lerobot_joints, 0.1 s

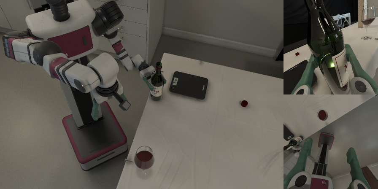R joints 116 8 3 -157 114 -161, 528 3 561, 0 0 -100, 0 -100 0, 100. L joints -39 11 81 2 46 11, 242 381 130, 100 9 0, 9 -100 0, 74. Torso joints 823. Camera 990 -131 1317, -50 28 -82, 47 88 1
{"right_j1.pos": 116.3, "right_j2.pos": 7.9, "right_j3.pos": 2.9, "right_j4.pos": -156.7, "right_j5.pos": 114.4, "right_j6.pos": -161.0, "right_grip.pos": 100, "left_j1.pos": -38.8, "left_j2.pos": 11.5, "left_j3.pos": 80.9, "left_j4.pos": 1.9, "left_j5.pos": 46.4, "left_j6.pos": 11.4, "left_grip.pos": 74, "t1.pos": 823.4}

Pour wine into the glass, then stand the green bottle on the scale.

{"right_j1.pos": 116.3, "right_j2.pos": 7.9, "right_j3.pos": 2.9, "right_j4.pos": -156.7, "right_j5.pos": 114.4, "right_j6.pos": -161.0, "right_grip.pos": 100, "left_j1.pos": -40.8, "left_j2.pos": 11.7, "left_j3.pos": 85.8, "left_j4.pos": 1.9, "left_j5.pos": 43.9, "left_j6.pos": 11.5, "left_grip.pos": 60, "t1.pos": 823.9}
